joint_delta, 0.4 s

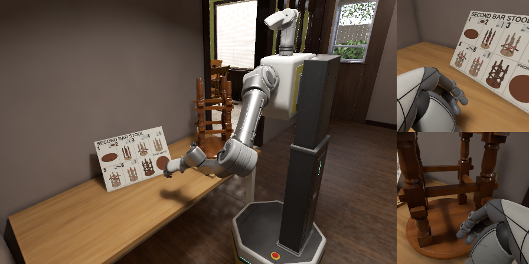R joints 14 83 -72 123 -28 -13 126, 390 -260 791, -9 50 -86, 99 17 0, 44, tips 14 21 134, 25 81 136, 6 81 135, -12 81 131. L joints -27 60 -24 114 -21 -32 130, 414 439 740, 41 -41 -82, -71 -71 0, 47, tips 13 -17 135, 24 -86 137, 6 -76 133, -12 -79 130. Torso joints 728. Base. Camera -406 1129 1411, 63 -68 -39, -75 -67 -4

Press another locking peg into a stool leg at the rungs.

R500500500500500500500501t500500500i499500500 L500500500500500500500523t495527498i492473497m501529450r501536444 B500500500
